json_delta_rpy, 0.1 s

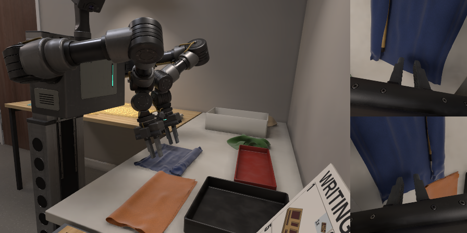R 400 -7 823, 34 0 -94, 94 0 34, 23. L 397 173 823, 35 1 -94, -94 0 -35, 21. Base. Camera 769 -762 1161, -36 91 -22, 92 38 5

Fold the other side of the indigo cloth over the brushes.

{"right": {"position": {"x": -9.1, "y": 0.0, "z": 0.8}, "rotation": {"roll": -0.3, "pitch": 3.3, "yaw": -0.2}}, "left": {"position": {"x": -10.8, "y": 0.6, "z": 1.3}, "rotation": {"roll": -0.3, "pitch": 3.3, "yaw": 0.1}, "grip": 0.22}}
